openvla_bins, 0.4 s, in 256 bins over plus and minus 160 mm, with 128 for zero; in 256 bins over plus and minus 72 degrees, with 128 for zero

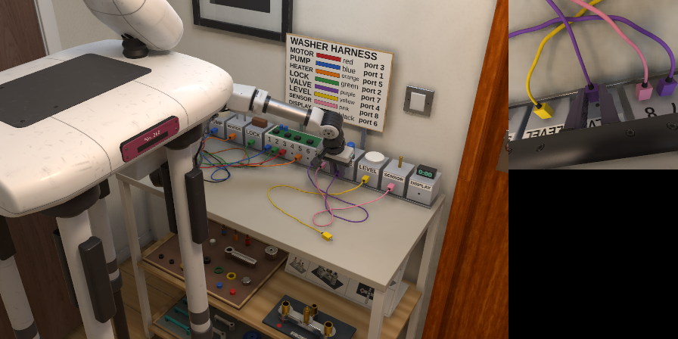R 278 9 1731, 22 64 74, -82 -29 49, 17. Base. Camera 965, -1 -85 -52

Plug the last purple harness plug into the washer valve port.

131 125 133 129 129 127 0 128 128 128
